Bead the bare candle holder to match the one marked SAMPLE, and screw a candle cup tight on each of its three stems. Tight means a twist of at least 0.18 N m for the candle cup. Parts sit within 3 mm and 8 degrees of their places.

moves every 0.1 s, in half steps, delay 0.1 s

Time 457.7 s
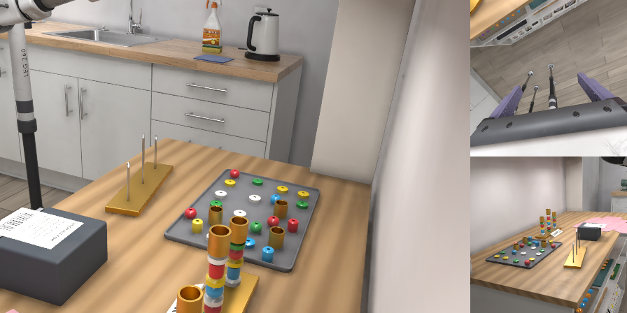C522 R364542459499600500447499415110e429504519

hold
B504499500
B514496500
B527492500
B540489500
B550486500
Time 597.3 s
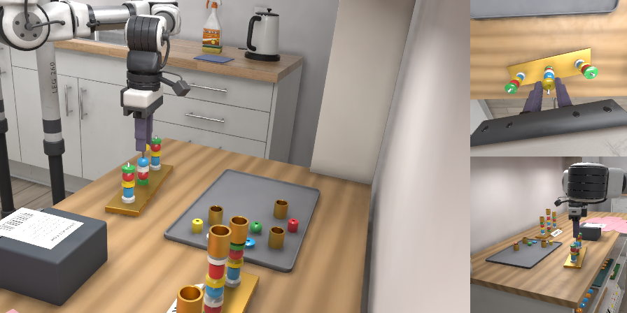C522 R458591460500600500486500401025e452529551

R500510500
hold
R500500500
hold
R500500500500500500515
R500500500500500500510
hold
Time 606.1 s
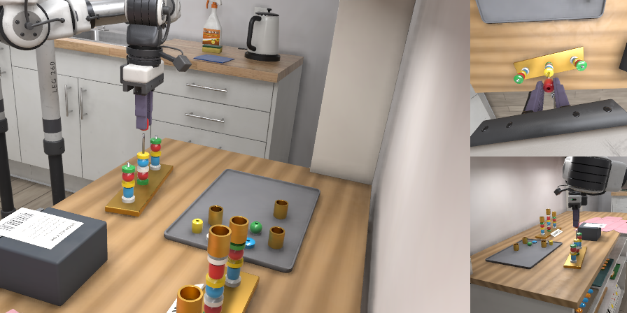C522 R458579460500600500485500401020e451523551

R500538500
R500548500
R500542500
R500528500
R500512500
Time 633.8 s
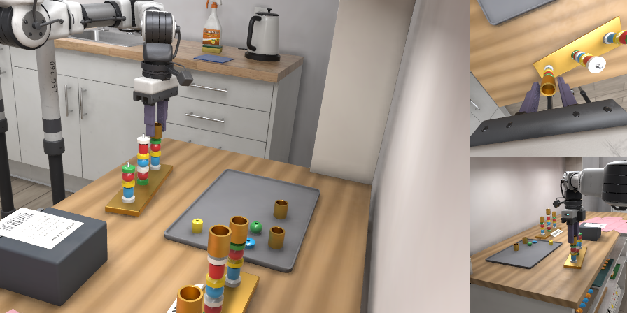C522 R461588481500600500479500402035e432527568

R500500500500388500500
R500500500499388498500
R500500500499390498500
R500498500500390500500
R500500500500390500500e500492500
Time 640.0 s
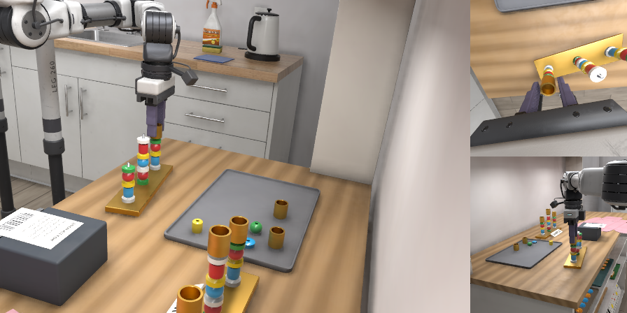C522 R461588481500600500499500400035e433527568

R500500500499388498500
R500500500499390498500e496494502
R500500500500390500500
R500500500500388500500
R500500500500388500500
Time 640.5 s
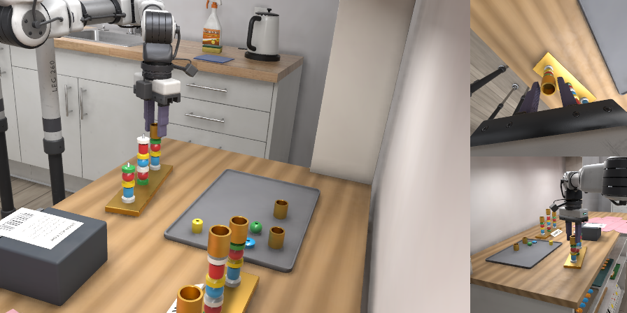C522 R461588481500600500586500449035e432524567

R500500500500390500500
R501500502500390500500e499490498
R500500500499390498500
R500500500499388498500
R500500500500388500500
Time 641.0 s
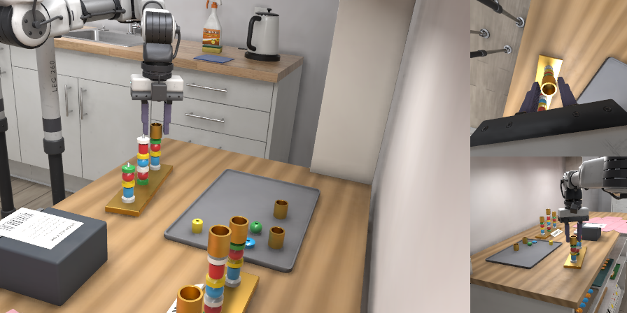C522 R461588481500600499588500548035e432521567

R500500500500390500500e501490497
R500500500502390499500
R500500500502390499500
R500500500499388498500
R500500500499388498500
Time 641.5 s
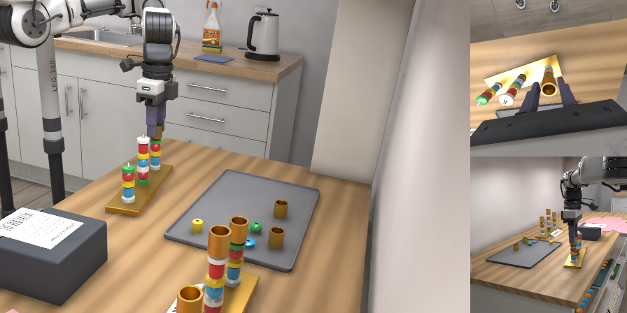C522 R461588481500600500503500600035e432517566

R498500501500390500500
R500500500500390500500e499488498
R500498500500390500500
R500498500500388500500
R500500500500396500482
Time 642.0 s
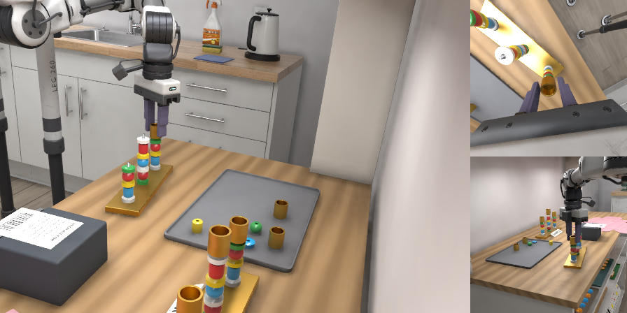C522 R461588481499600500416500554035e432512566

R500500500500434500500
R500500500500472500500
hold
hold
hold
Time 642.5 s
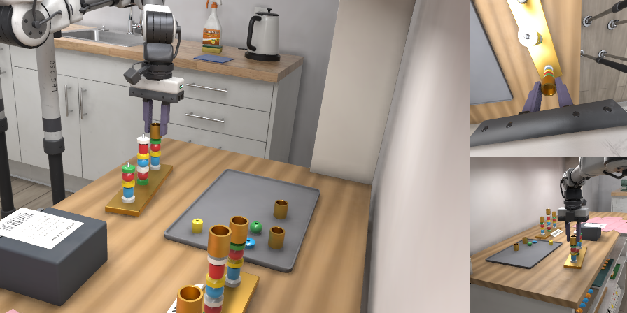C522 R461588481500600500403500525027e431510565

hold
R498500501500546500500
R498500501500592500500e502522504
R500500500500610500500
R500500500500612500500
R500500500500612500500
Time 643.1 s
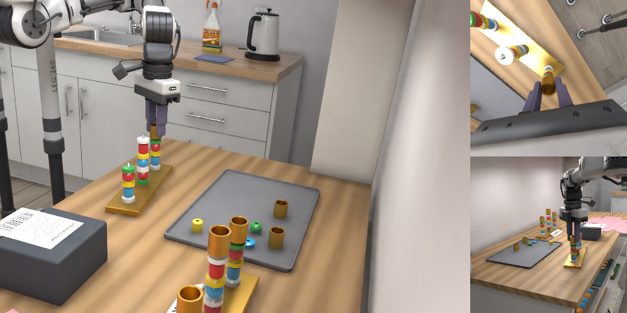C522 R461588481500600500446500584027e432514566

R500500500500612500500
R500500500500612500500
R500500500500610500500e500520504
R500500500500610500500
R500500500501612502500
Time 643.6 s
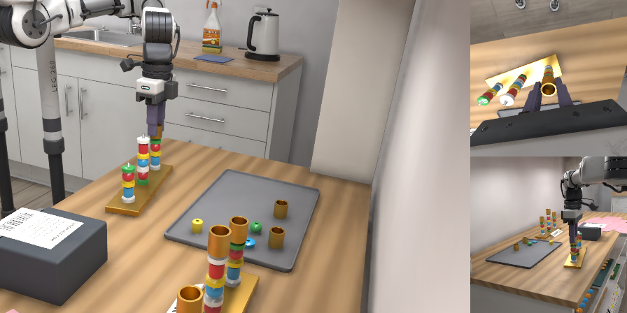C522 R461588482500600499545500589027e432519567

R499500498501612502500
R499500498500610500500
R499500498500610500500e503520501
R499500498501612502500
R499500498501612502500
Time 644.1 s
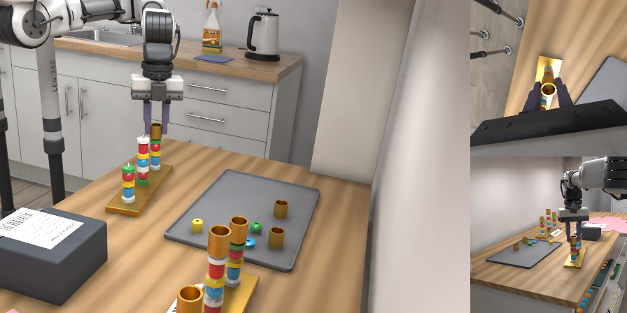C522 R461588482500600500600500506027e432523568

R499500498501612502500
R499500498499610503500
R499500498499610503500
R499500498501612502500
R499500498501612502500e504520500
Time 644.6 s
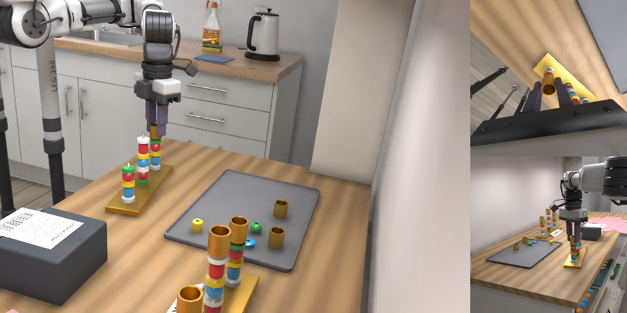C522 R461588482500600499556499417027e432526568

R497500499501610502500
R497500499501610502500
R497500499501612502500
R497500499501612502500
R497500499501612502500
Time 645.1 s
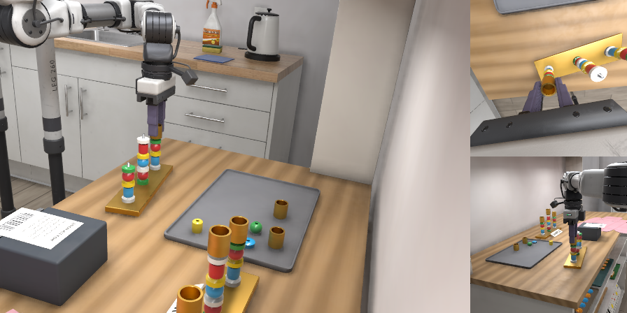C522 R461588481500600499458499409027e432529568

R497500499503604501515
R497500499503568501508
R497500499503520501500
R500500500503460501500e505500497
R501500502500414500500
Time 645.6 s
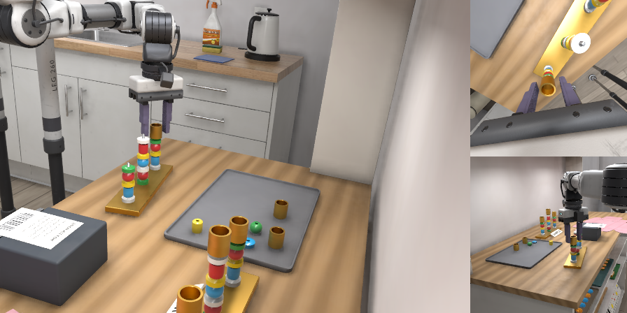C522 R461588481500600500427500432035e433530568

R500500500500392500500
R500500500500388500500
R500500500500388500500
R500500500500390500500
R500500500500390500500e501496497
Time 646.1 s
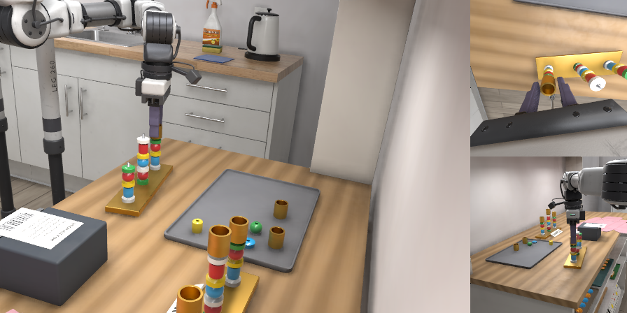C522 R461588481499600500520500402035e433527568

R500500500500388500500
R500500500499388498500
R500500500502390499500
R500500500500390500500
R500500500500390500500
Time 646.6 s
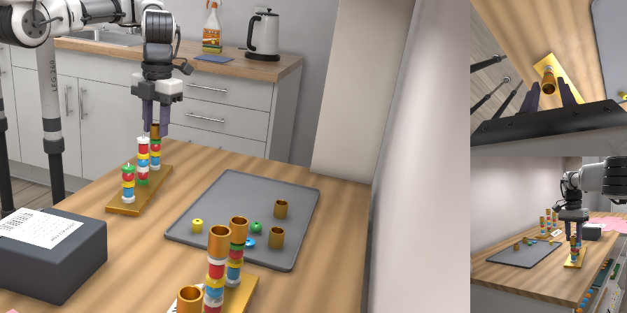C522 R461588481500600500595500468035e433524567

R500500500500388500500
R500500500500388500500e499490498
R500500500499390498500
R500500500501390497500
R500500500502390499500e502492499
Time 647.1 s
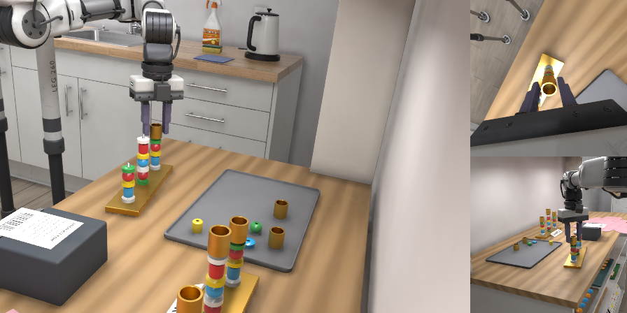C522 R461588481500600500576500565035e432520567

R500500500500390500500
R500500500500388500500
R501500502500388500500
R500500500499390498500
R500500500500390500500
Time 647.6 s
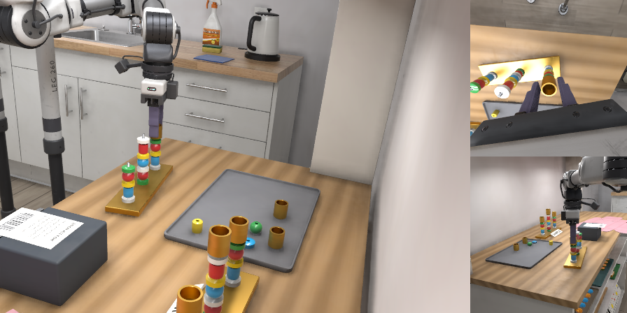C522 R461588481500600500483500599035e432517567

R500500500500388500500
R500500500502388499500
R500500500502390499500e501486497
R500500500500398500482
R500500500500432500500
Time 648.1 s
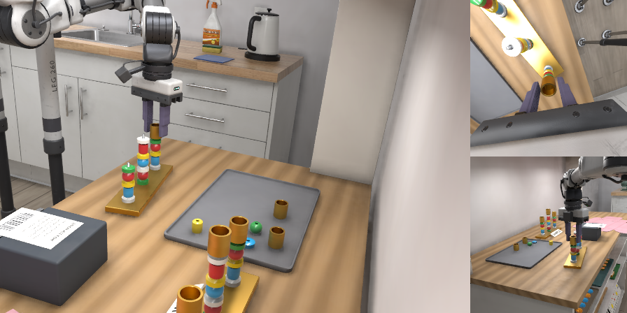C522 R461588481500600500407500538035e432512565

R500500500500472500500
hold
hold
R500500500500500500500
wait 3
R500500500500544500500
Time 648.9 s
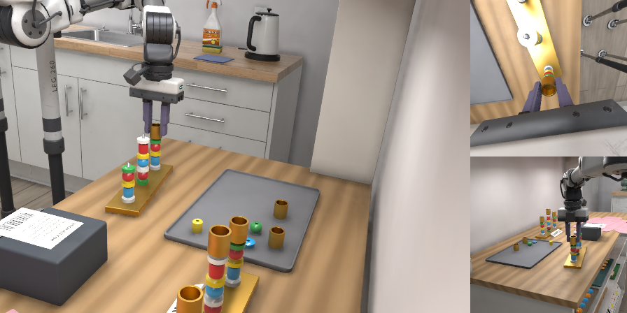C522 R461588481500600500403500526027e432512565

R500500500500586500500
R500500500500602500500
R500500500500604500500
R500500500500606500500e499522507
R500500500501604502500
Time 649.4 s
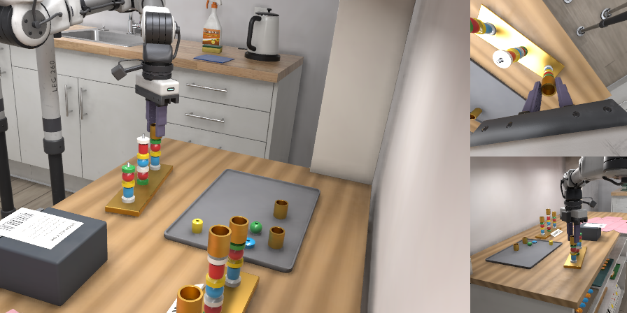C522 R461588481500600500451500587027e432516566

R500500500501604502500
R500500500501604502500
R500500500501604502500
R500500500501604502500
R499500498501604502500e504520503
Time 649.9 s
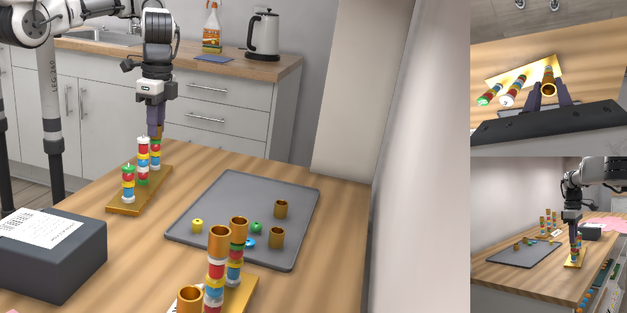C522 R461588482500600500544500590027e432519567

R499500498501606502500
R499500498501606502500
R499500498501604502500
R499500498501604502500
R499500498499604503500
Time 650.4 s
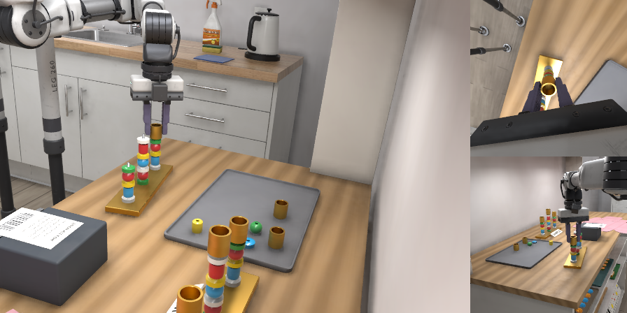C522 R461588482500600500599500513027e432523567

R499500498499604503500
R499500498501606502500
R499500498501606502500e505516497
R499500498501604502500
R499500498501604502500
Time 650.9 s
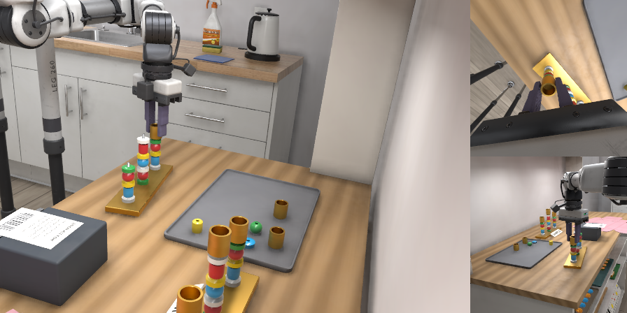C522 R461588482501600500566499425027e432527568

R497500499502598504514
R497500499502564504508
R497500499501520502500
R499500498501466502500
R500500500500424500500
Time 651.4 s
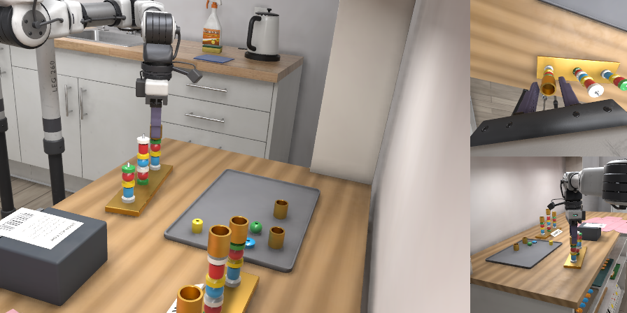C522 R461588481500600499519499402041e433527568

R500500500500406500500e501494497
R500500500500404500500
R500500500500404500500
R501500502502404499500
R500500500500404500500
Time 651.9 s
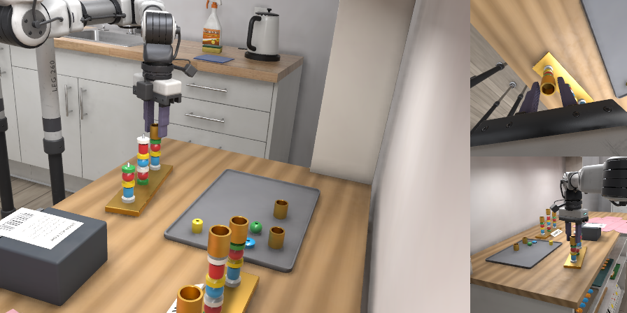C522 R461588481500600500587500451035e433524567

R500500500500404500500
R498500501500404500500e498496501
R500500500500404500500
R500500500499404498500
R500500500501410497482
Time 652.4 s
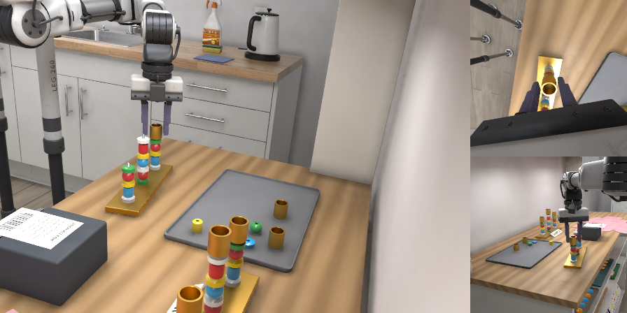C522 R461588481499600500592501538035e432522567

R500500500500442500500
R500500500500476500500
hold
hold
hold
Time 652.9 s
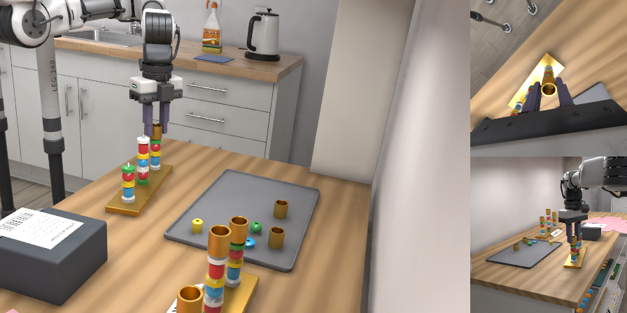C522 R461588482500600500573500568027e432521567

hold
hold
R499500498500536500500
R499500498501570502500
R499500498501584502500
R499500498501586502500e502516504
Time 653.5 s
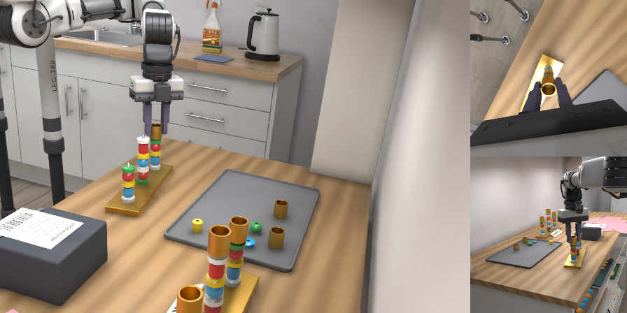C522 R461588482500600500594500534027e432522567

R499500498499586503500
R499500498499586503500
R499500498499588503500
R499500498499588503500
R499500498501582502500
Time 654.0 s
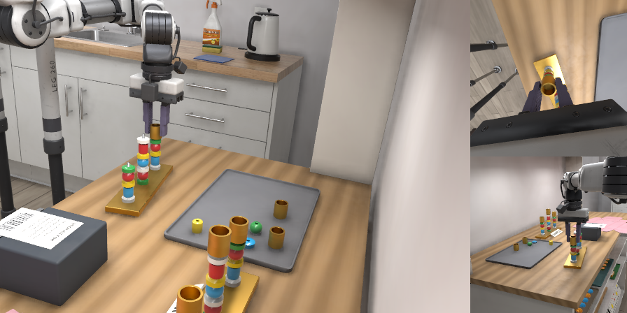C522 R461588482500600500590500457027e432525568

R499500498501574502500
R499500498499562503500
R499500498499550503500
R500500500500534500500
R500500500500520500500
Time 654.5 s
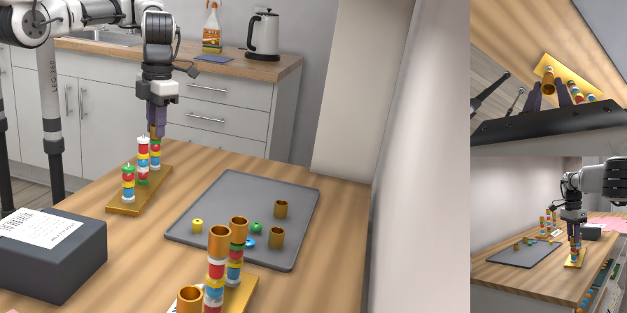C522 R461588481500600500559500419027e433526568

R500500500500500500500
hold
hold
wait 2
R500500500500508500500
R500500500501520502500
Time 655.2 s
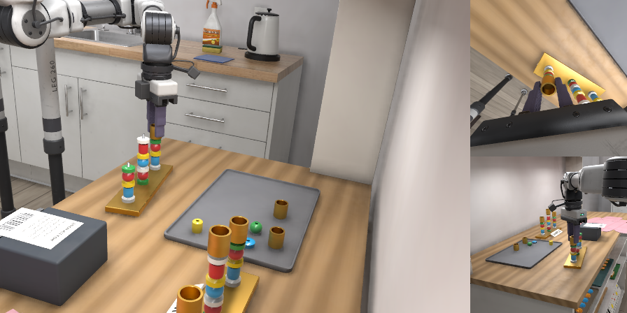C522 R461588481500600500558500418027e432526568

R500500500501528502500
R500500500500528500500
R500500500500520500500
hold
hold
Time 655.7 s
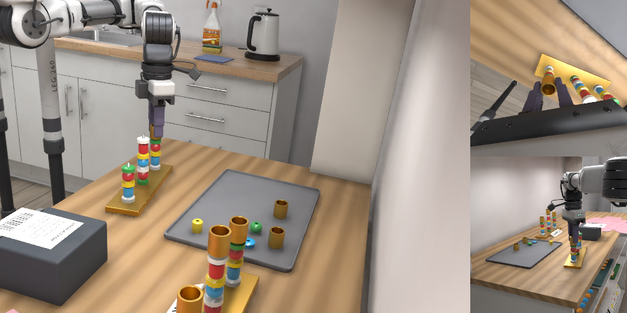C522 R461588481500600500543500410027e432526568

R500500500500502500515
R500500500500502500510
hold
hold
hold
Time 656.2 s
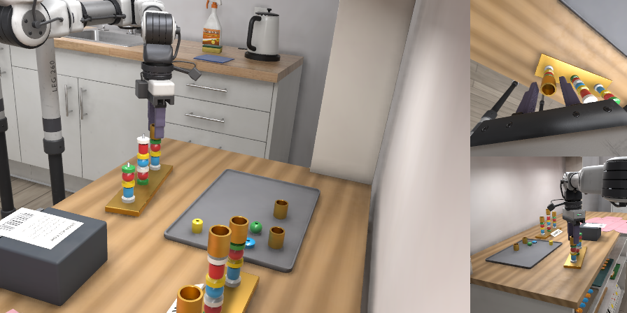C522 R461588481500600500542500409042e433526568

hold
R500498500
R500484500
R500468500
R502456499
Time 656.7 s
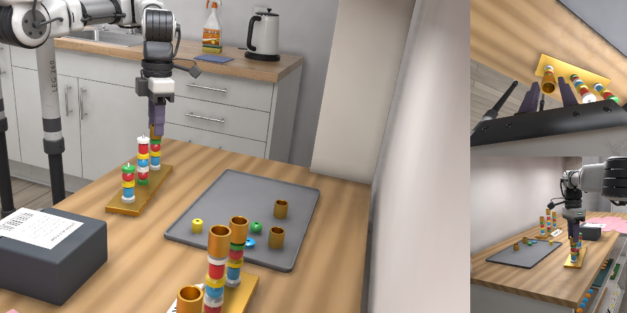C522 R461585482500600500542500409037e432524568

R504452495500502500500
R522466486500506500500
R546486475500510500500
R567504461500514500500
R583514452500516500500
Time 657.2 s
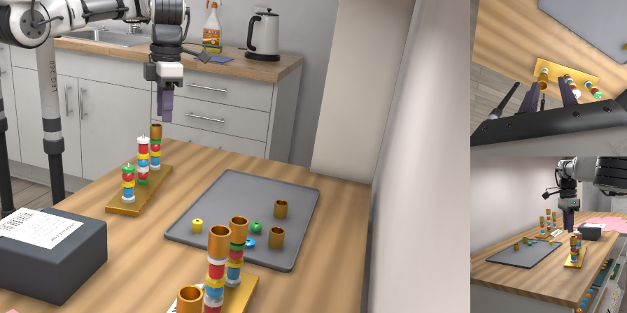C522 R470578476500600500536500407037e440521562

R590524448500518500500
R592532447502518499500
R590536448502520499500
R590538448499520498500
R590538448499520498500
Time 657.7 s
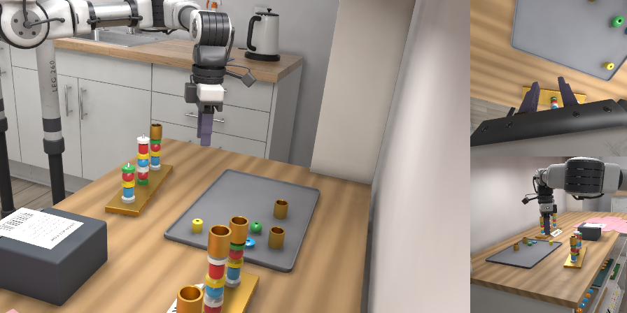C522 R494586462499600500519501402037e457526544

R590538448499520498500
R590538448499522498500
R589536451501522497500
R588536452501520497500
R585534451499518498500
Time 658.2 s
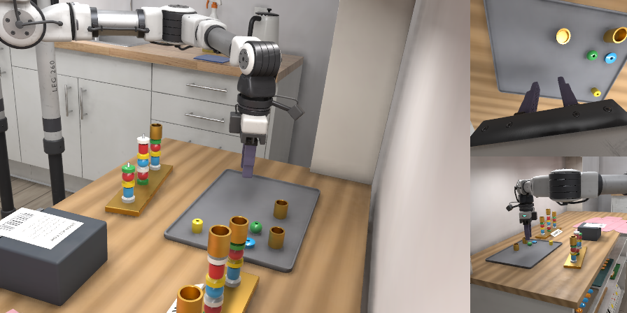C522 R518596448499600501500501400037e468532523

R573530458499518498500
R560524467499516498500
R542518477501514497500
R526512485501512497500
R512504493499508498500
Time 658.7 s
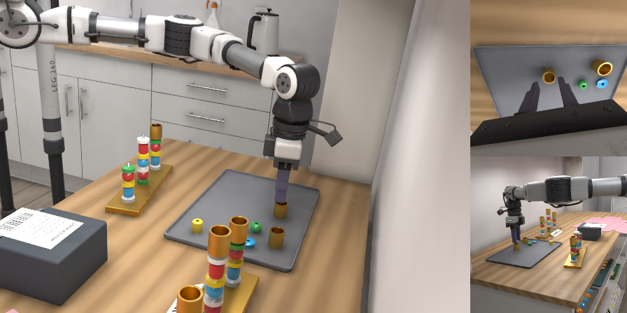C522 R532602440500600501486501401037e472535507

R504500500
hold
hold
hold
R500510500
R501522502
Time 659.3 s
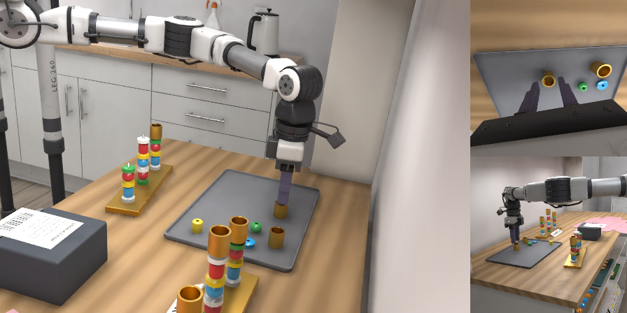C522 R532602440500600500484500401037e472536507

R501530502
R500530500
R500524500
R500516500
hold
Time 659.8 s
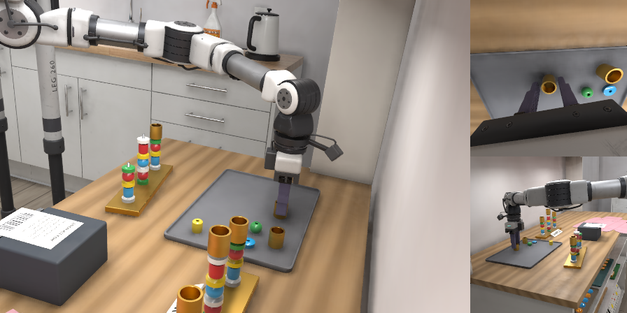C522 R532609440500600500484500401037e472539507

hold
R500500500500500500480
hold
hold
hold
hold
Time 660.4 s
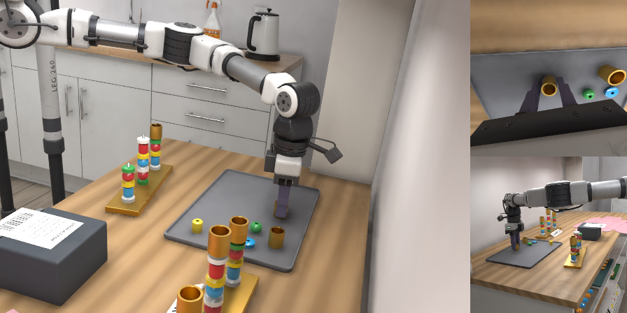C522 R532610440500600500484500401027e472539507

hold
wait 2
R500492500
R500480500
R500464500
R496454500500498500500
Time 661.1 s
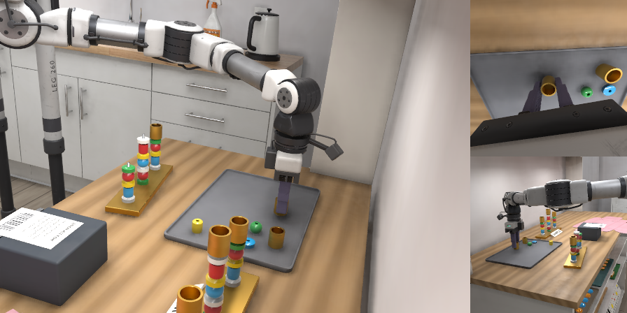C522 R532606440500600500484500401027e472537507

R479450500500482500500
R463450500500462500500e496480530
R447456500500450500500
R434466500500444500500
R427474499500440500500
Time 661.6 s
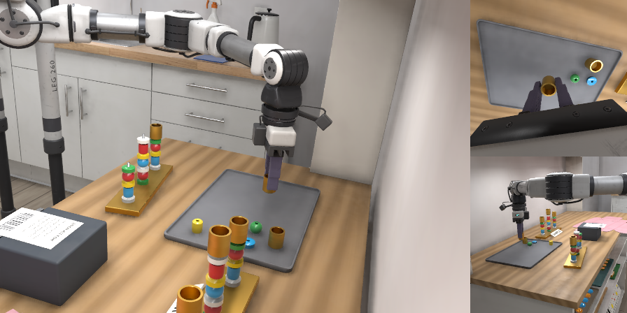C522 R521594440501600500519500402027e470531515

R424478499498436501500
R426478498499430503500
R427478499501428502500
R427478499500426500500
R424478499498422501500
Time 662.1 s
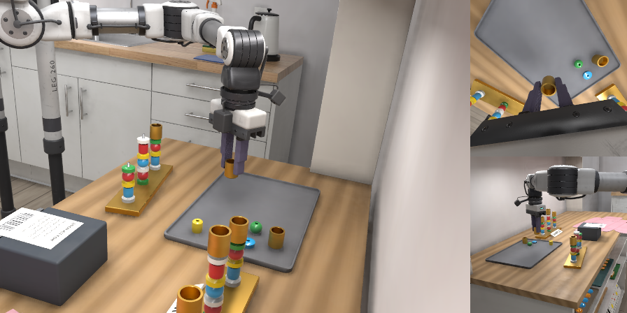C522 R501588440501600501574500433027e467527524

R424476499498420501500
R427478499500420500500
R427478499500420500500
R426478498500420500500
R426478498498422501500e492484511
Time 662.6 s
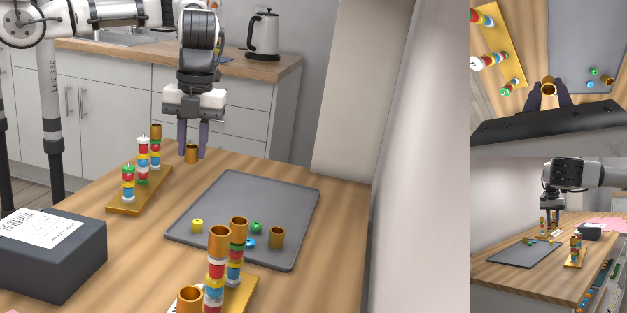C522 R481582440500600500600500501027e465520529

R427478499498422501500e491480509
R429478500500424500500e492474507
R433480498500426500500e493468499
R442482498500430500500
R452484499500432500500
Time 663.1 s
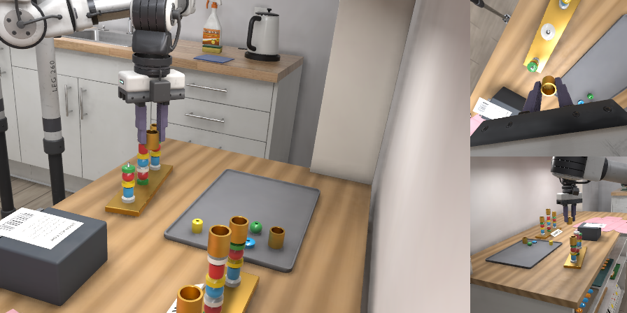C522 R463576439500600500576500565027e462513530

R459488500498436501500
R468490500498442501500
R479494500500448500500
R488496500500454500500
R493498499500472500500
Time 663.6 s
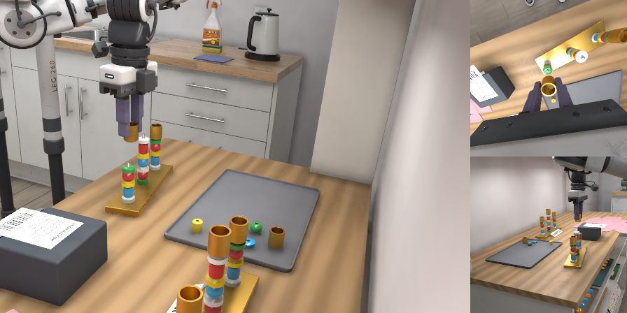C522 R455574439500600500533500594027e461506530

hold
hold
hold
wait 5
R498512501
R498528501
